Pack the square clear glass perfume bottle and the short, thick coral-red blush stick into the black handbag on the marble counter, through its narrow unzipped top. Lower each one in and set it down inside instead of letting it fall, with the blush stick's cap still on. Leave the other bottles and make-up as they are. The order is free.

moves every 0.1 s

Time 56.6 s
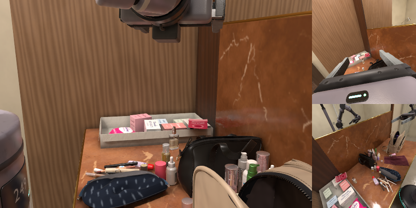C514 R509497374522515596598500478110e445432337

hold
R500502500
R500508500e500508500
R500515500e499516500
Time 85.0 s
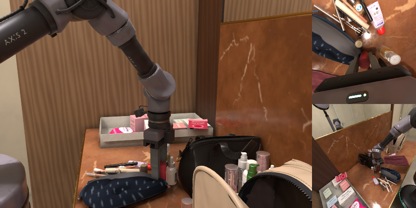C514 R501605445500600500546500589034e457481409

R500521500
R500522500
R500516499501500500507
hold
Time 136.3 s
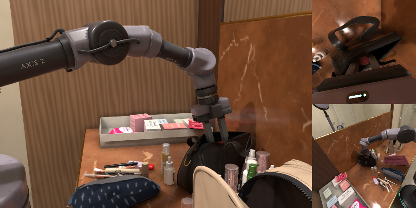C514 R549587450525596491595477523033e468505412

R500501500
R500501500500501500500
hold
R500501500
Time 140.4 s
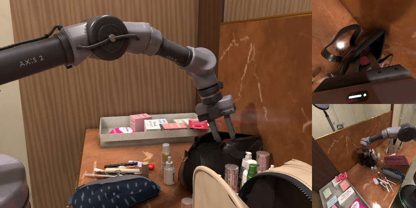C514 R555585450535593493588465469033e468502411

hold
hold
hold
R500500500
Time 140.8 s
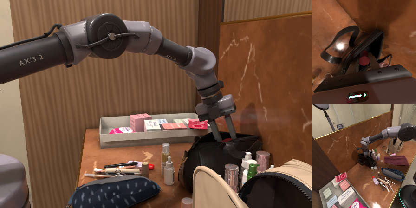C514 R556584450536593494587464467033e467502411

hold
hold
hold
hold
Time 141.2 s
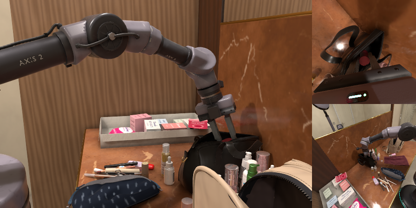C514 R556584450536593494587464467033e467501411

hold
hold
R501501500500501499500
hold
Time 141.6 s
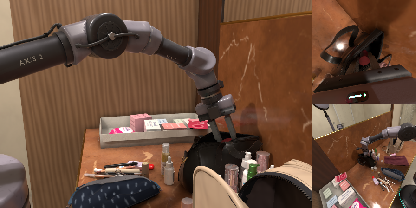C514 R556584450537593494587463466033e467501411

R500500500500500500500
hold
hold
hold
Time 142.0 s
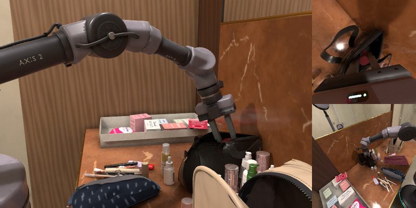C514 R556584450537593494587464466033e467501411

hold
R502500504497500496500
R503499508494501492500
R505498508494502491500
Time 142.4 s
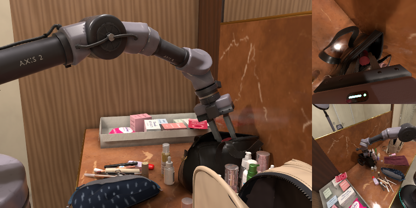C514 R556584452541590490585458467033e466502413

R507498506495502490500
R508499504495502490500
R508500503496502491500
R505500502
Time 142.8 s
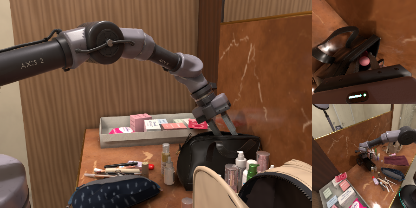C514 R560583454553583483577445468033e464505417

hold
hold
R501500500
hold
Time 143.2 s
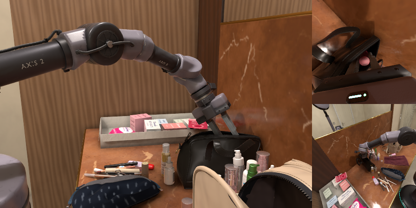C514 R560583454554583482576444468033e464506417

R500500500500500499500
hold
hold
hold
